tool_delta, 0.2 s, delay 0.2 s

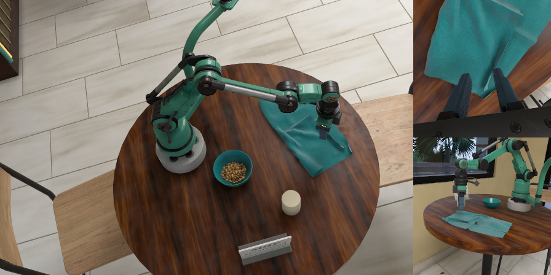R 140 1047 613, -1 100 0, 39 0 92, 28. Camera 1866, -15 85 51, 98 17 0

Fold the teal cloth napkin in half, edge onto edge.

R466506502499499540499
